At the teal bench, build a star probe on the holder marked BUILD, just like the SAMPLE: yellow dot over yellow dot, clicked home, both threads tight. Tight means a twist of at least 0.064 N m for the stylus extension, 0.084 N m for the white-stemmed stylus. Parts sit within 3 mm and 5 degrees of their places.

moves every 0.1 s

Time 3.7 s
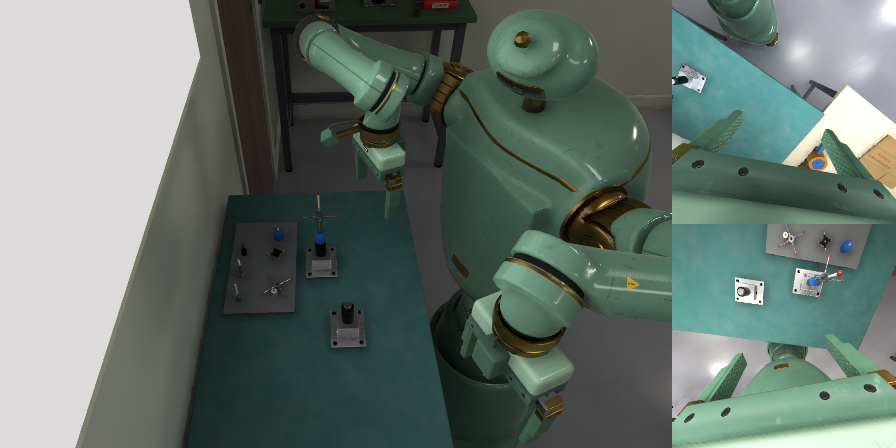C544 R516657428501600501460500592110e489611497 L546645325500600499540499408110e620598326

B521521506
B517517505
B513513504
B509509502
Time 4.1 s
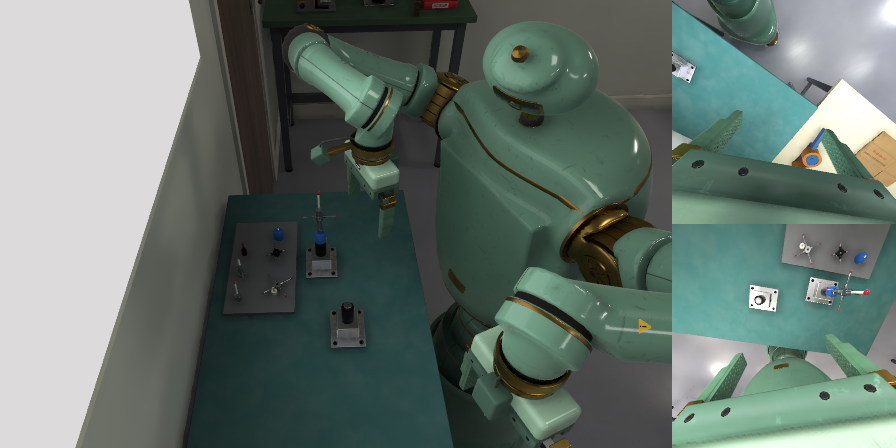C544 R512657418501600501459500591110e485611485 L545645315500600499541499409110e618598316

hold
hold
R501499502
hold
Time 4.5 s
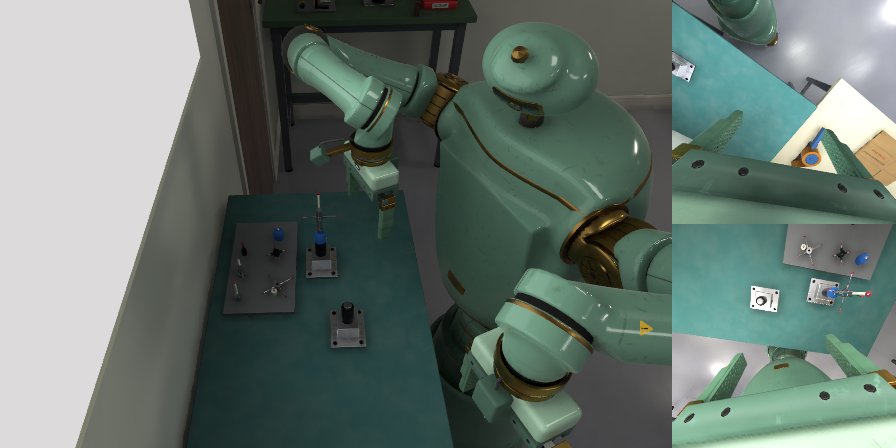C544 R512657418501600500459500591110e484611483 L545644315500600499541499409110e617598315

hold
hold
Re505489503
Re511477507
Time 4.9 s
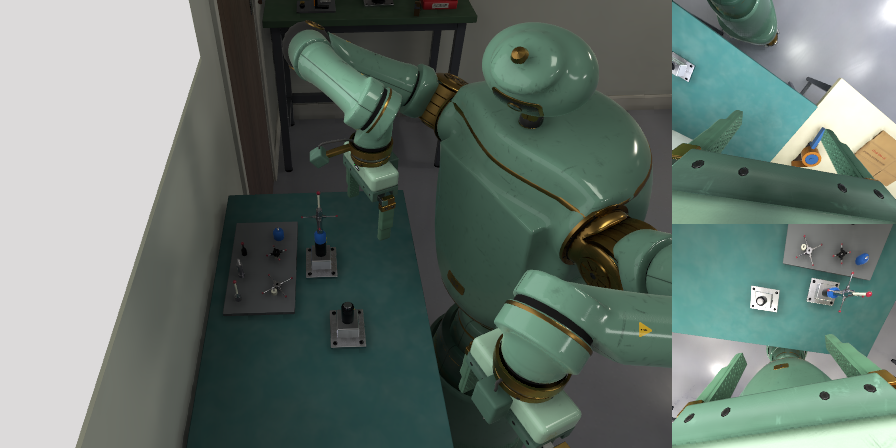C544 R512657417501600501459500591110e485610484 L544645314500600499541499409110e617598315

Re515471508
Re517471507
Re520470506
Re520473504
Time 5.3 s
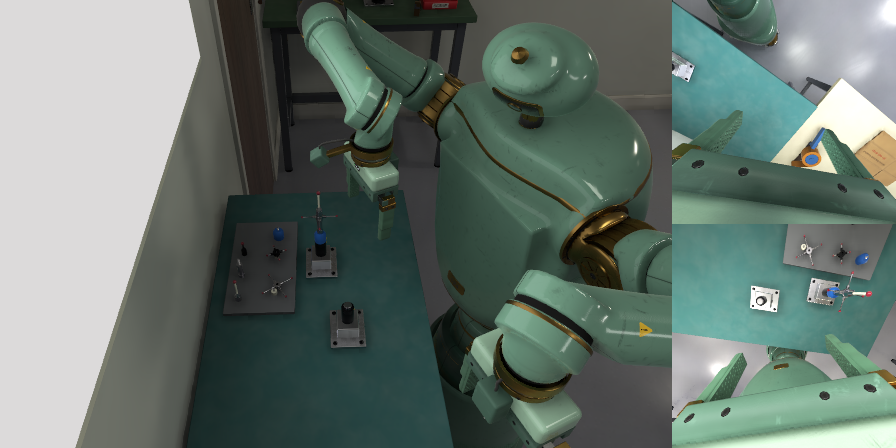C544 R512657417501600501459500591110e492597487 L545645314500600499541499409110e617598315

hold
hold
hold
R495501503500511500460 L501505500503496501460
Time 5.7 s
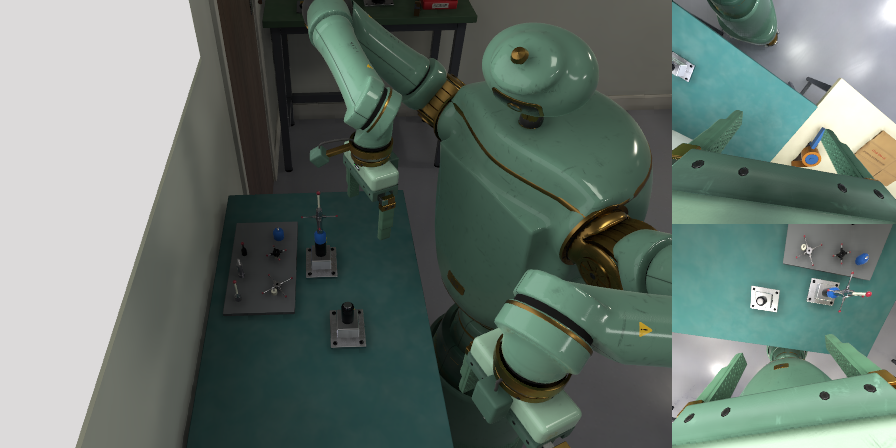C544 R512657417501600501460500592110e495593487 L544645314500600500542500409110e617598315

R491502506500523500460e501498507 L504512499507492503460
R486503508500536500460 L506519498513487505460
R482503510500545500475 L507524499517482506474
R480504511500550500500 L504526501519481505500
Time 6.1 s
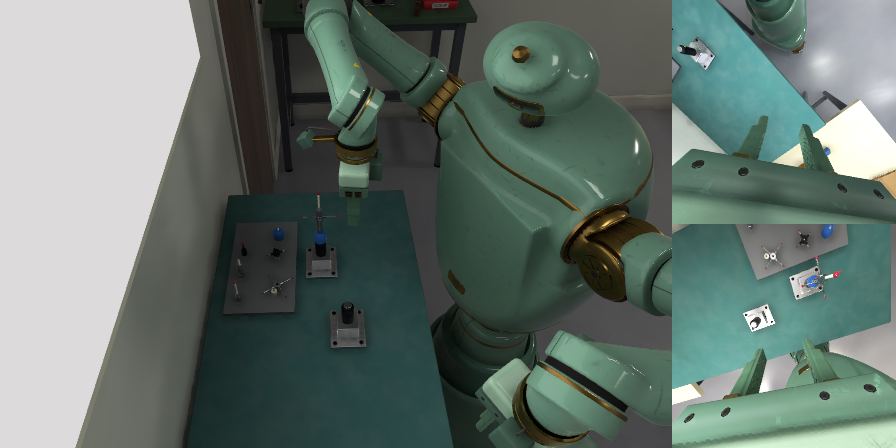C544 R505659421502600500517500599052e495594492 L547654314490598519560521423044e623608310

R480504512500551501500 L500525504519481505500
R481504513500550501500e502500513 L497525507520481505500
R483504513500550500500e502500513 L495526510521482504500
R483505512500551500500e501501512 L493526512522483504500
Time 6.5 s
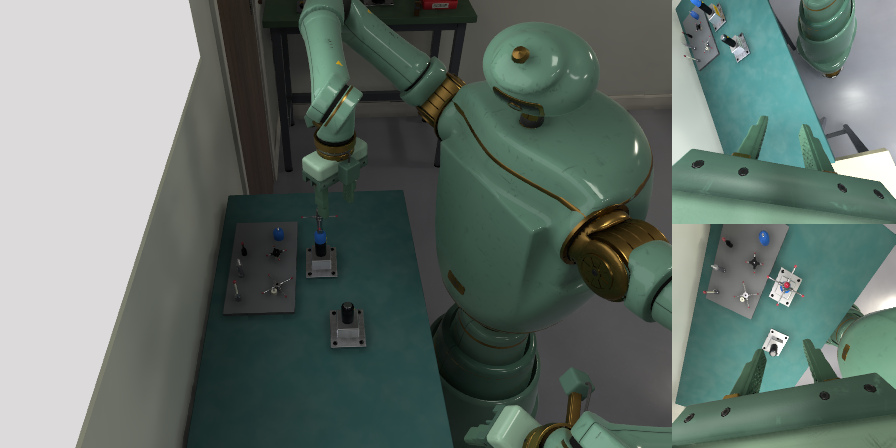C544 R497661427501600499580500560052e495594498 L545665317476587543575545452044e629626306

R482505512500551500500e501502511 L490526514522483503500
R482505513501550500500 L486525517522484502500e502560498
R482506514501550500500 L484524520522486501500e500547502
R482507514500551501500 L483522522521487500500e501537504
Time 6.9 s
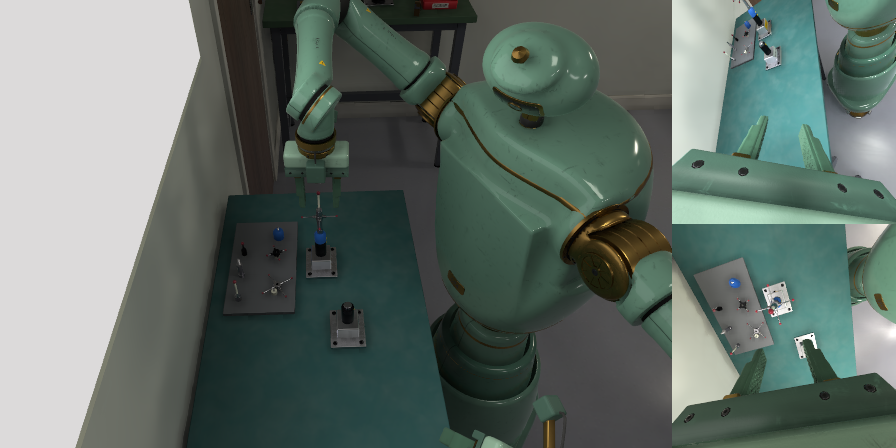C544 R489664433501600499599499488052e495595503 L539676324461568562581557488044e631650305

R482508515500551501500 L482520524520488500500e497531504
R481510515500550501500 L481519524520490499500e495529504
R481511515500550500500 L480517524519491498500e493531505
R482511517500551500500 L480515524518492497500e491532506
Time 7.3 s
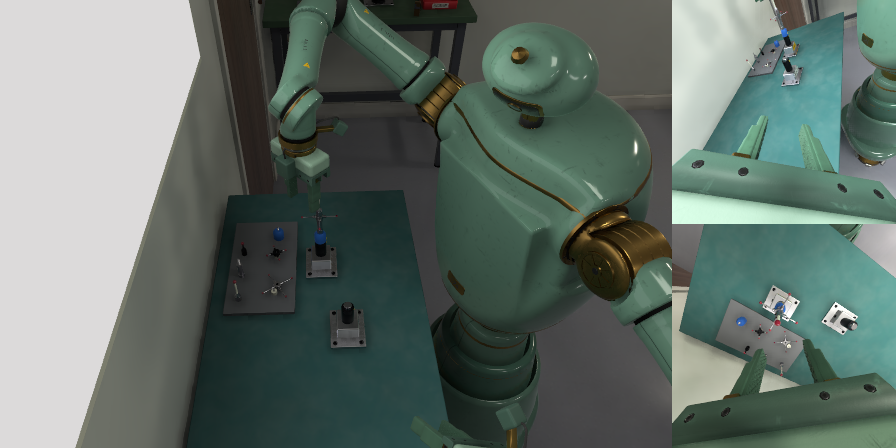C544 R481668439500600499563499423052e495598508 L531685335453549573583554517044e629664306

R482511519501551500500e494516515 L481512526517493497500
R483513519501550500500 L483511528516494497500
R484516518500550501500 L484511530516495496500
R485519519500551501500e496517515 L485509530515496495500
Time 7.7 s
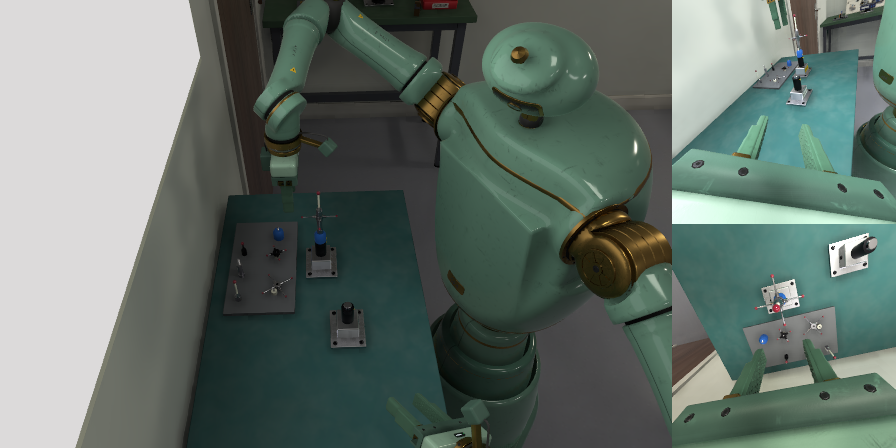C544 R474674447499600500493500400052e493604515 L523690347449533580583542536044e624676310

R485522520500551500500e495522517 L485506530514496495500
R484526523500550500500e496523516 L486506531513497495500
R484528524501550500500e497527520 L488507532512498494500
R485530523500549500500e497528517 L490507533512499494500
